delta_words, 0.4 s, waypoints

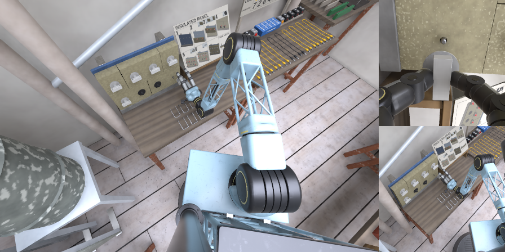R -47 895 755, -55 1 84, -1 -100 1, 16, tips 0 -21 175, 30 95 176, 0 18 177, -30 94 176. Base. Camera 1015, 0 91 42, 100 0 0

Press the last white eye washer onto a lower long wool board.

R left 3 down 1 away 4 tipaway 0 close 15t500518493m500473487 B500500500
